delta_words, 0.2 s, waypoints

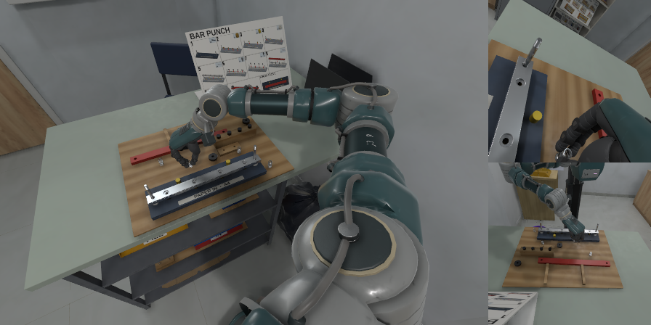R -168 493 425, 1 100 0, -100 1 -5, 4, tips 15 37 124, 24 54 126, 6 57 125, -10 40 60, -21 40 55. Base. Camera 1348, 0 76 65, 100 0 0

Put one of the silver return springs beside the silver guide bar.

R left 1 up 5 near 2 cw 1 tipright 1 close 4t501507499i499496499m500497499r499501500l500500500
